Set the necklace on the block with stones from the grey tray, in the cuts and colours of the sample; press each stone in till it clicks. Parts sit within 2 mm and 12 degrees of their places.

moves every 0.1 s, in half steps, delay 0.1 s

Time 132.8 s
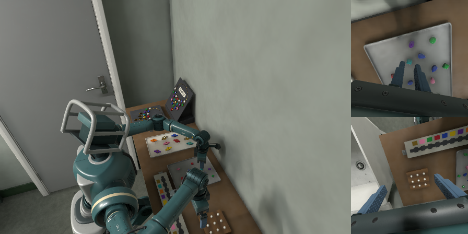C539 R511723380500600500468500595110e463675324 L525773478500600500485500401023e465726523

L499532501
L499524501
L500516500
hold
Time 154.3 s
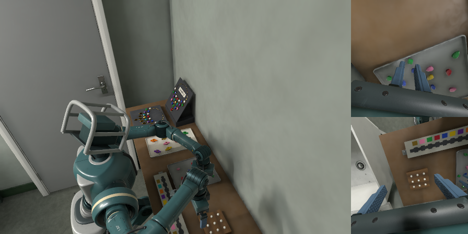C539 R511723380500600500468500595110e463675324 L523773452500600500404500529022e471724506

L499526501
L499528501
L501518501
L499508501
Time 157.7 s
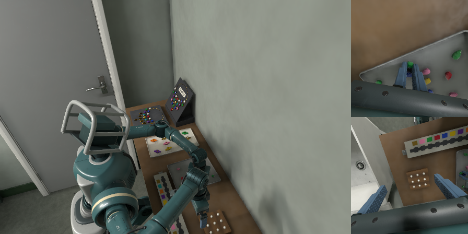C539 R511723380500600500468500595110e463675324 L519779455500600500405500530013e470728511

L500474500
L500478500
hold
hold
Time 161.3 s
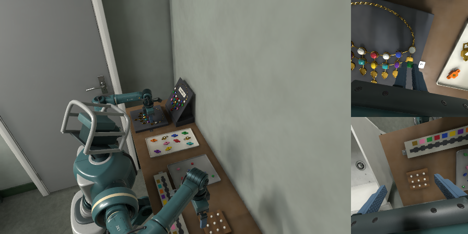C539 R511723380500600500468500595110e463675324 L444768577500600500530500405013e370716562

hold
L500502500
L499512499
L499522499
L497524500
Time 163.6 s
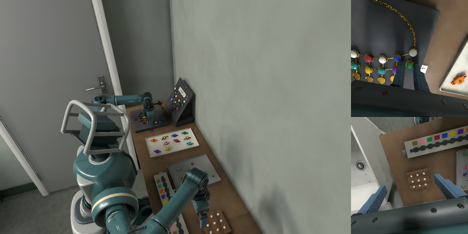C539 R511723380500600500468501595110e463675324 L444773577500600500531500405019e370716562

L515478472500502500503
L527486447
L536492425
L546496408
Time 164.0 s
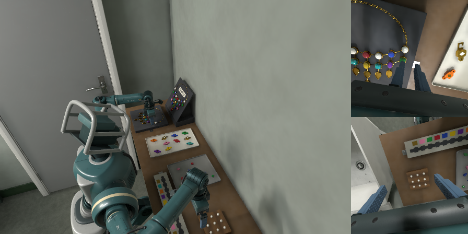C539 R511723380500600500468501595110e463675324 L448768569500600500530500405022e374717563

L549496403e555512515
L547498401e565512513
L549500400500502500500e575512512
L549502400
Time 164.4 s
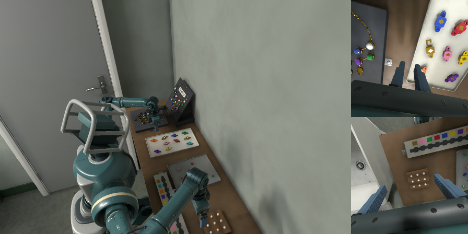C539 R511723380500600500468501595110e463675324 L458768548500600500530500405022e387720566

L549500403
L547500404
L547500401
L547500401499502501500
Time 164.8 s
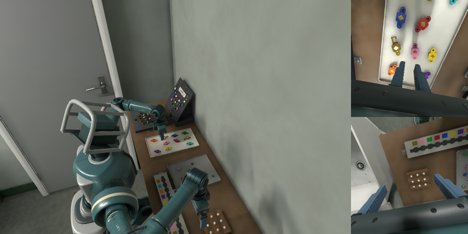C539 R511723380500600500468501595110e463675324 L468768528500600500529500404022e407724565

L549500400
L550500401e606506467
L549500403499502499500
L549502400
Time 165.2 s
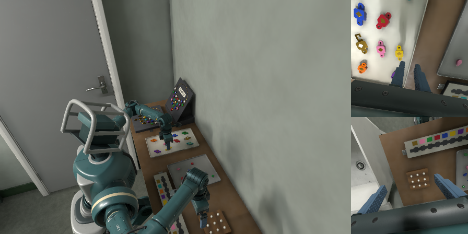C539 R511724380500600499468501595110e463675324 L478768507499600500528500404022e429726559

L549506403
L547510407
L543512414
L530512436500502500500
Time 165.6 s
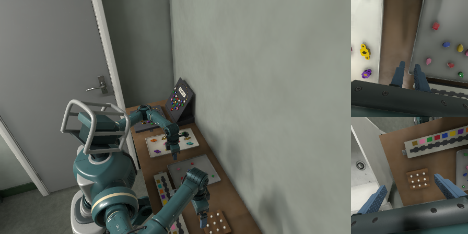C539 R511723380500600500468501595110e463675324 L488769487500600500527500404022e447728546

L520512460
L509508480
hold
hold
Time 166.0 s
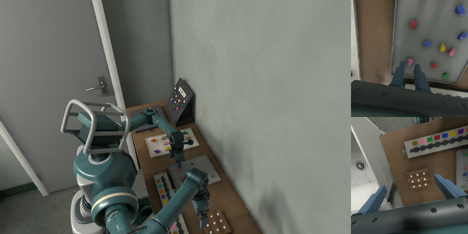C539 R511723380500600500468501595110e463675324 L491771479499600500527500404022e452729542

hold
L500514500
L499528499500502500500
L499534499
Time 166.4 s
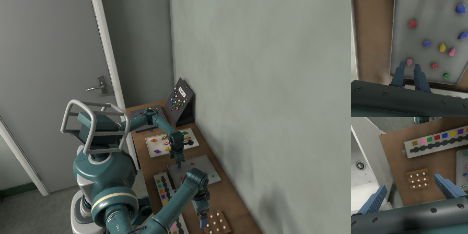C539 R511723380500600500468500595110e463675324 L491774479500600500526500403022e451731542

L499530499
L500522500
L500514500
hold
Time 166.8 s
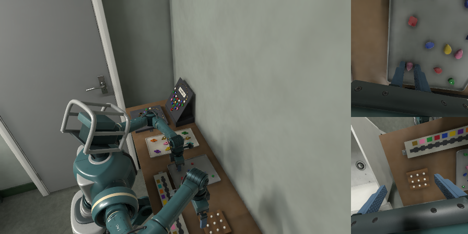C539 R511723380500600500468500595110e463675324 L491778479500600500526500403022e451733542

L500502500
hold
hold
L500500500500500500478
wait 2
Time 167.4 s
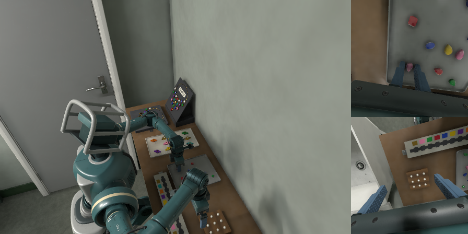C539 R511723380500600500468500595110e463675324 L491779479500600500526500403014e451733542

hold
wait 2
L500492500
L500478500
L497464506
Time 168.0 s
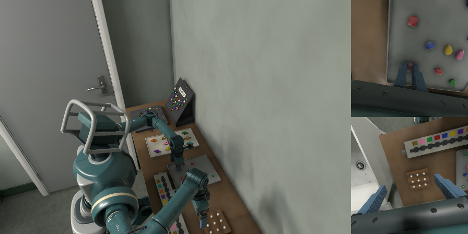C539 R511723380500600500468500595110e463675324 L491778479500600500526500403013e451732542

L489458518
L479462542
L464470567
L452480586500500500500
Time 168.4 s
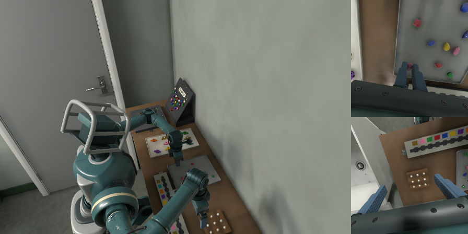C539 R511724380500600500468500595110e463675324 L489771483500600500526500403013e448729545

L449488595
L447496599500498500500
L447498602
L447500602
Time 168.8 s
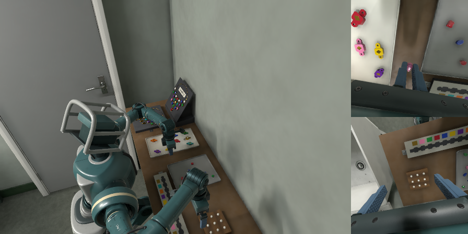C539 R511723380500600500468500595110e463675324 L479768502501600500526499403013e430727558

L446500600501498501500
L447500599
L446500600
L446500600
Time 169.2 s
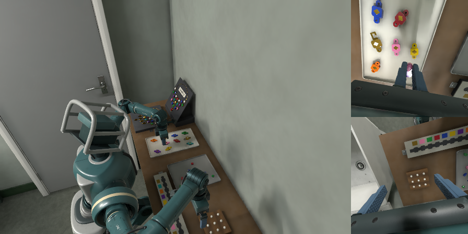C539 R511723380500600500468500595110e463675324 L468768523500600500527500404013e406725565

L447500599500498500500
L449500600
L447500602
L446500600
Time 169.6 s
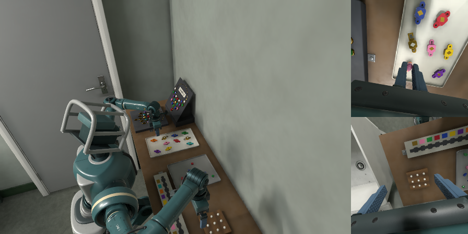C539 R511723380500600500468500595110e463675324 L455768547500600500528499404013e380719565

L447500599500498500500
L447500599
L446500600
L447500599e464492487
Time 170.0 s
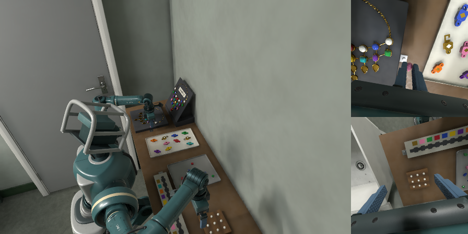C539 R511723380500600500468500595110e463675324 L444768568500600499529499404013e368714561

L447500602503498500500
L449500600
L447502599
L447500599
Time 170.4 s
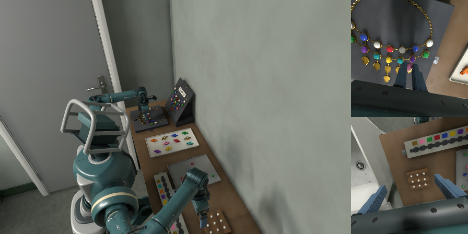C539 R511723380500600500468500595110e463675323 L433768589500600500530500405013e363713559

L450500593500498500500
L461502575
L473502553
L485500528
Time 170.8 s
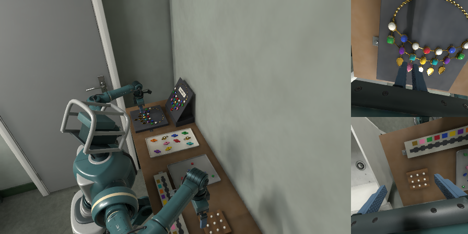C539 R511723380500600500468500595110e463675323 L424768605500600499531499405013e364713560

L494500511
hold
hold
L500500500
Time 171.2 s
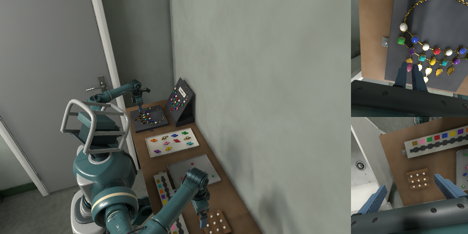C539 R511723380500600500468500595110e463675324 L422768609500600500531500405013e365714560

L500506500
L499518501
L497524500
L500524500
L500518500
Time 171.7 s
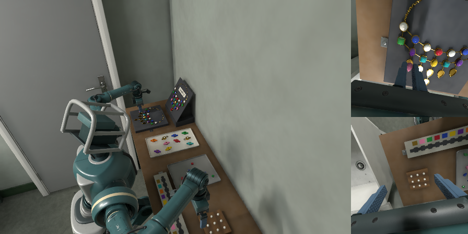C539 R511723380500600500468501595110e463675324 L422772609500600499531499405013e365713560

L501514501
L500512500
L500512500
L500510500
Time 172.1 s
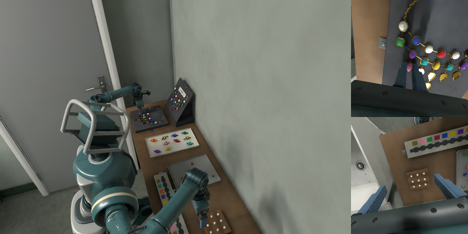C539 R511723380500600500468500595110e463675324 L422774609500600500531500405013e365713560

L500510500500500500500
hold
hold
L500504500
L500500500
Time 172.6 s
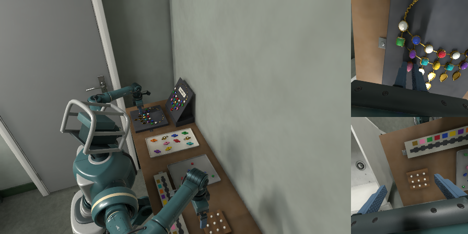C539 R511724380500600500468500595110e463675323 L422774609500600500531500405013e365713560

L500498500
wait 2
L500502500
L500504500500500500515
L500504500500500500506
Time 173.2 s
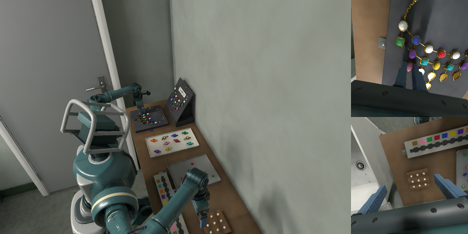C539 R511723380500600500468500595110e463675324 L422774609500600500531500405014e365713560

hold
hold
L500498500
L500484500
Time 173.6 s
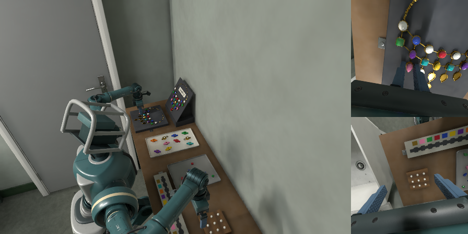C539 R511723380500600500468500595110e463675324 L422775609500600500531500405019e365713560

L501470499
L507468488
L516478474500502500503
L533488450500506500500e497506500
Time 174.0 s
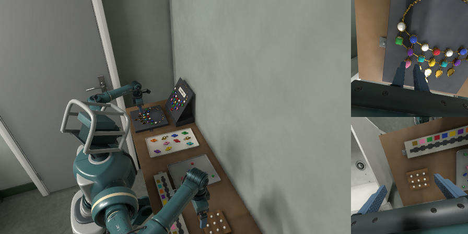C539 R511723380500600500468501595110e463675324 L423769607500600500531500405019e364713560

L549492429500510500500
L558494416500512500500
L560496409499512501500
L561498407499512501500
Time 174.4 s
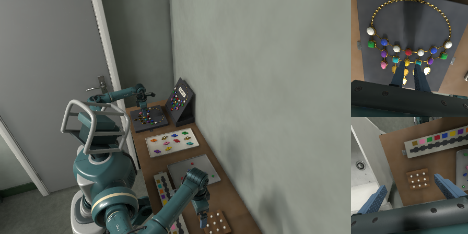C539 R511723380500600500468501595110e463675324 L433768592500600500524500403022e364714560

L562500409500512500500
L562500409500512500500
L561502407499512499500
L563502406497512500500
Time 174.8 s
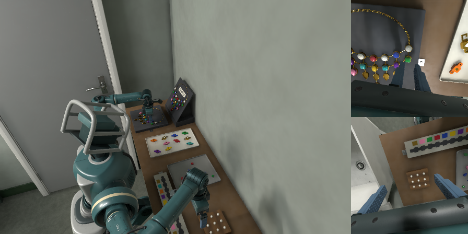C539 R511723380500600500468501595110e463675324 L447768570500600501514501401022e372716563

L563500406499512501500
L561500407500512500500
L561500407499512499500e577516512
L561500407499512499500e586514507
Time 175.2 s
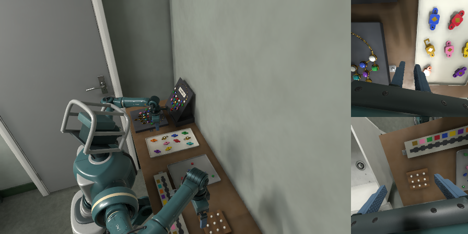C539 R511723380500600500468501595110e463675324 L458768553500600501507501400022e383720565

L564498407500512500500e592512504
L563500406500512500500e601518496
L562500409500512500500e602518489
L561502407499512499500
